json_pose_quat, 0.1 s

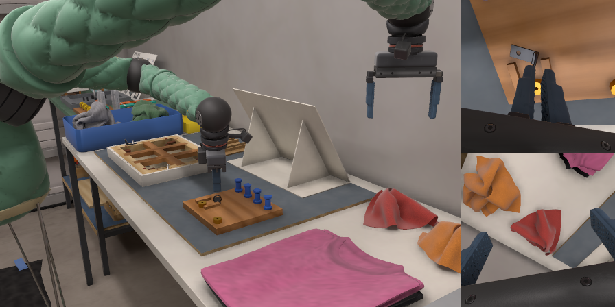R 735 -625 321, 0 0 -100, -63 78 0, 110. L 574 -201 87, 12 16 -98, -58 -79 -20, 9. Base. Camera -107 -1094 530, 60 74 -30, 76 -64 -4
{"right": {"position": [0.735, -0.625, 0.321], "rotation": [0.002, -0.332, 0.943, 0.000], "gripper": 0.110}, "left": {"position": [0.574, -0.201, 0.087], "rotation": [0.095, -0.946, 0.308, -0.030], "gripper": 0.009}, "base": [0.000, 0.000, 0.000]}

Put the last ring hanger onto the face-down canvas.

{"right": {"position": [0.734, -0.625, 0.322]}, "left": {"position": [0.576, -0.199, 0.085], "rotation": [0.089, -0.948, 0.305, -0.015]}}
